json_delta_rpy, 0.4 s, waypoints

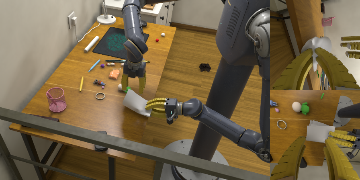R 481 39 128, -1 -1 -100, -95 31 0, 59. L 410 63 23, 92 -29 -26, 25 -8 97, 1. Camera 564 940 953, -7 -73 -68, -100 5 5

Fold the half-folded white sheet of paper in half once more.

{"right": {"position": {"x": 12.8, "y": 29.2, "z": -43.1}, "rotation": {"roll": -3.0, "pitch": 0.7, "yaw": 0.0}, "grip": 0.20}, "left": {"position": {"x": 0.2, "y": 0.2, "z": -0.2}}}
